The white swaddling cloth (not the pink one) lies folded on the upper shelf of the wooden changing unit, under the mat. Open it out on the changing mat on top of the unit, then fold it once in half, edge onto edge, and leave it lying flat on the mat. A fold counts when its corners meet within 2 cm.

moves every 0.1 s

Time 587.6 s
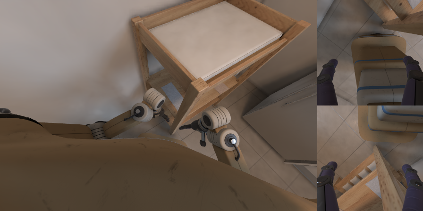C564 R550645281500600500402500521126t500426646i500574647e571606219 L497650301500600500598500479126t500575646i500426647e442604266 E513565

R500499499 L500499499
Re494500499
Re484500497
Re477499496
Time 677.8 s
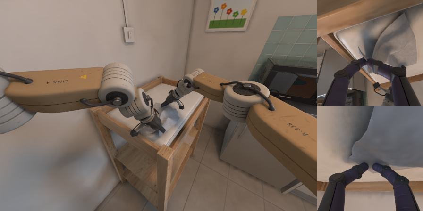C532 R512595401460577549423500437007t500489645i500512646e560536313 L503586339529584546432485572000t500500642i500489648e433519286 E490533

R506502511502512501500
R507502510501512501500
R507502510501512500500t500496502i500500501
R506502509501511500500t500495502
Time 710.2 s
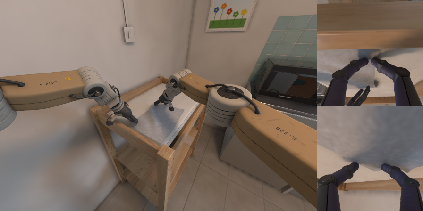C532 R507594402476577560407500463044t500470646i500530646e547537310 L468595360526589537417501556005t500511646i500489647e422522286 E490533

R505475497501504500500e492489496 L503478497t500508500i500494500
R508473494501509500500e500486498 L509473490t500517500i500483500
R514481492500514500500e503492500 L516477485t500517500i500482500e504493498
R517486492500516500500e501496500 L521482482e507489496
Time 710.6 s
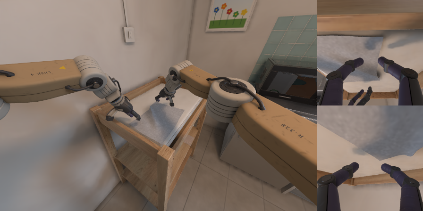C532 R510585402484576563403500475044t500469646i500530646e547532309 L471586357526589538417500556034t500527647i500476647e423517285 E490533

R518489492500517500500 L523485480
R516489493500517500500 L522487479500500501500
R515488494500516500500 L522487480
R514489492500516500500 L519488482
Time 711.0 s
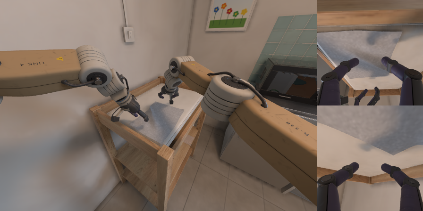C533 R517580401499576565400499499044t500469646i500530646e542530307 L481580349525589538417500555044t500531647i500470647e426511282 E490533

R514492492500515499500 L516491485
R512494494500512499500 L510494491
R510496494499509499500
R506497495500505500500 L500499498
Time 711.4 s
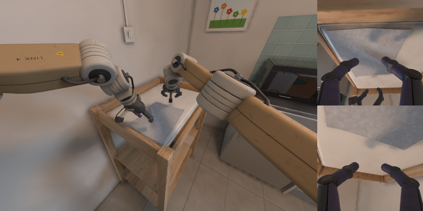C532 R522578400511576564401500517044t500469646i500530646e540527305 L485578346525589538417500555044t500531647i500470647e428510282 E490533

hold
hold
hold
R501499496500500500500
